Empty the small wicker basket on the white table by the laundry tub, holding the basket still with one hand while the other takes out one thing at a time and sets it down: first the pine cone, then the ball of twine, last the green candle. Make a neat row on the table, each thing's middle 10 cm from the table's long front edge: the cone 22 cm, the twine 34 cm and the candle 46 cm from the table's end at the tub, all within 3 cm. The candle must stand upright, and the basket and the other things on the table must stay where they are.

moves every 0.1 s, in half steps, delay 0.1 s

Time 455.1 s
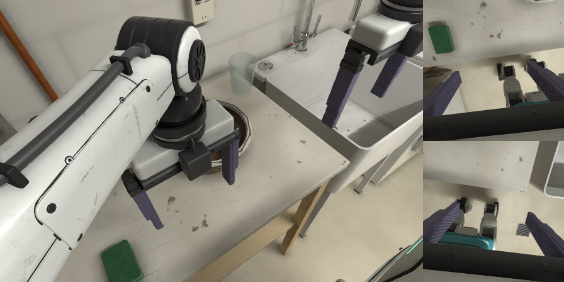C549 R562585340500600500584500554128e624552365 L486597301500600500584500554128e468528228

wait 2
L496498499502498500500
L490498499504492499500
L482496496504488497500
L475494493506484497500e500502472
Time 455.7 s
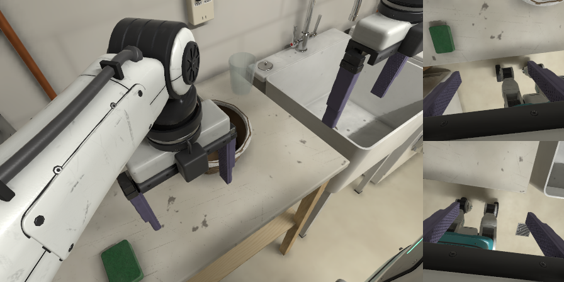C549 R562585340500600500584500554128e624552365 L485597301501600502582498557128e467529227

L471494492508480497500e501502464
L467492492511476493500e498510457
L461492489513472492500e494516451
L457494486515468490500e493520445
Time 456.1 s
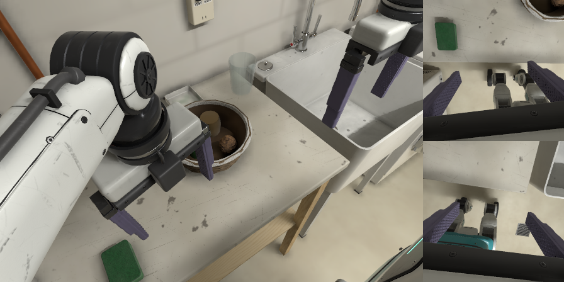C549 R562585340500600500584500554128e624552365 L478595299504599510571490570128e467530219

L457496486518466488500e494526441
L457498486518464486500e496534439
L457500488518462482500e494542439
L459504489521462479500e494550439
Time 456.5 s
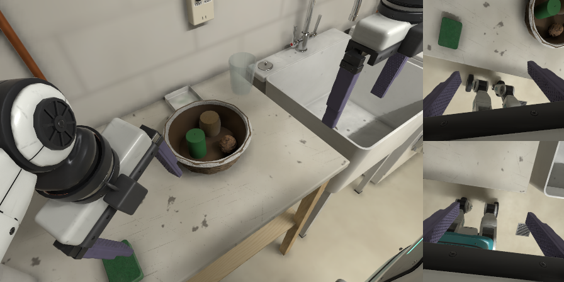C549 R562585340500600500584500554128e624552365 L468595296510596526548473584128e465536206

L465508493522462475500e492558440
L472514498522462471500e491568448
L479518507523464467500e490576454
L490520517523468463500e488582466
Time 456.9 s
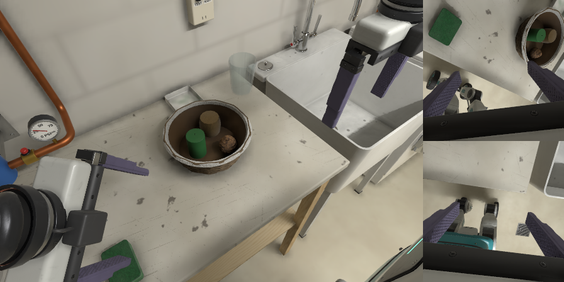C549 R562585340500600500584500554128e624552365 L461597295520587546514451586128e463550193

L502522529521472460500e487588478
L517522541522478458500e485592492
L530522548518484456500e481594508
Re502500500 L540522548510490457500e481586524
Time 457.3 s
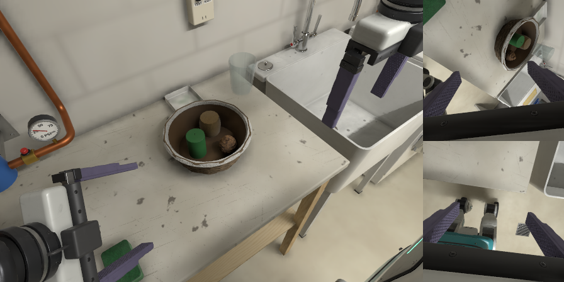C549 R562585340500600500584500554128e624552365 L463601302534568565479438576128e460570188

L546530534497496463500
L550538517484502472500e482560542
L545550496472508480500e484542546
L536548485467514492500e483530550
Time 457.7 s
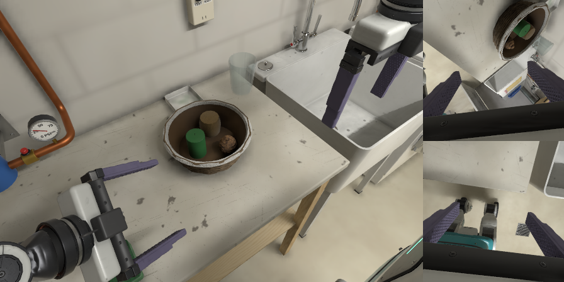C549 R562585340500600500584500554128e624552365 L473609308550562561463451579128e456587195

L525542481467516502500e483520556
L510532483470518512500e483508556
L496520485475520519500e484502558
L487510490479520523500e486494561
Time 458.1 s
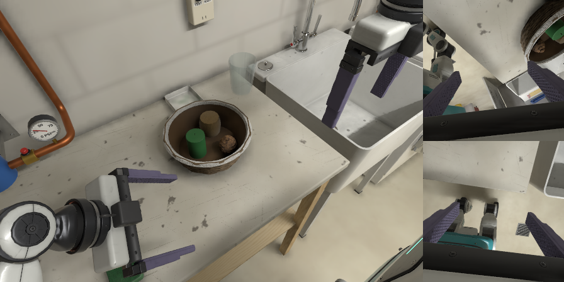C549 R562585340500600500584500554128e624552365 L477618304553577535478472593128e451591210

L488506500483520524500e487488567
L499500520487522521500e488480573
L518496545492526515500e491474586
L534494565496528512500e497470598
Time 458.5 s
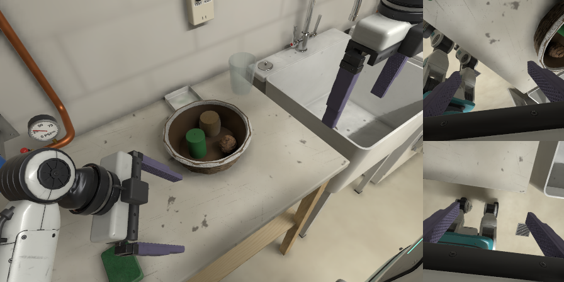C549 R562585340500600500584500554128e624552365 L476618307545587520496480598128e449589222

L545494574499528510500e505464601
L549494573498526512500e510450594
Re502504500 L544494566500524514500e517446585
L535492559500522516500e523442574
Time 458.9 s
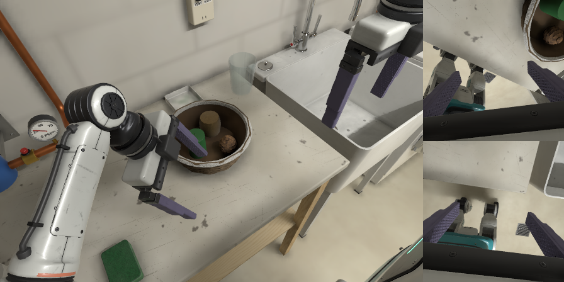C549 R562586340500600500584500554128e624552365 L486617323540591508519483597128e450580244

L527490552499520520500e528438566
L520488547499518522500e532444563
L513488542499514522500e533446553
L505488537501510522500e533446541
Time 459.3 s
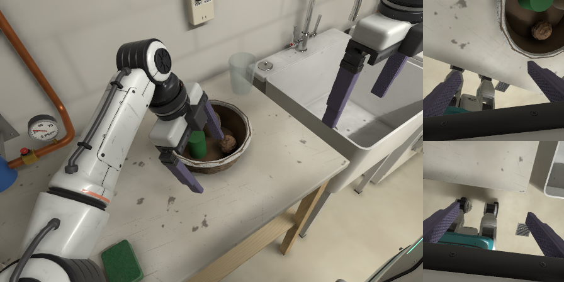C549 R562585340500600500584500554128e624552365 L492615334527596501536489593128e457568260

L502486531501510522500e534448535
L499486526501508520500e532454530
L495486524502506518500e529460522
L493486519500504516500e526466516
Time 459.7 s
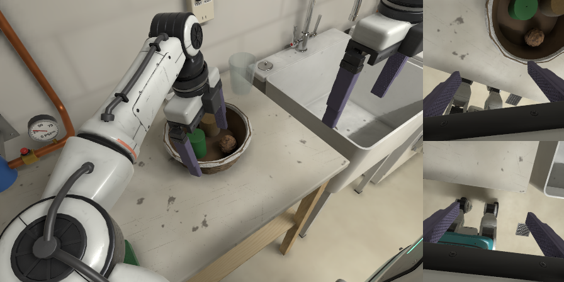C549 R562585340500600500584500554128e624552365 L492612341511599500543495590128e464556268

L494488515500504514500e522472515
L496490512501502510500e517480510
L497492508501502506500e511486506
L497496504501502504500
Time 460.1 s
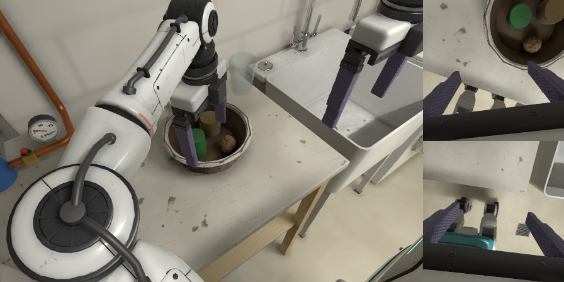C549 R562585340500600500584500554128e624552365 L491609344501600500545499589128e469550272

hold
hold
R497504506500500502497
R494508515497500504490e516500500
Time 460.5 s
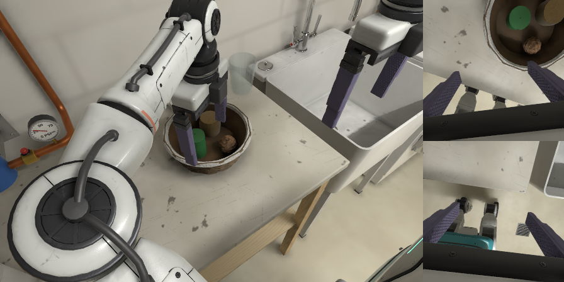C549 R561585340500600500584500554128e624552365 L490609344500600500546500589128e470549272

R490514529497500508500e530498500
R485520538496502512480e540502501
R480524546496502516500e540504501
R475526549494500517490e534512502
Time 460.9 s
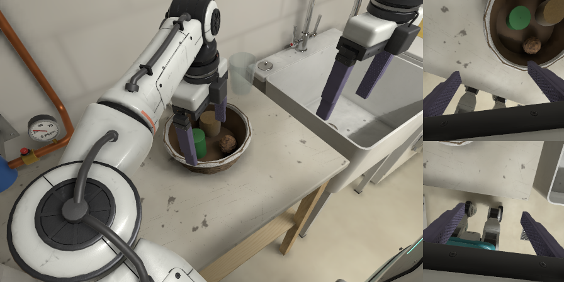C549 R558590348491600497584509553108e632553365 L490609344500600500546500589128e470549272

R473528549494500517500
R474528547496502516491
R474528545496502516500
R472526545494502517490
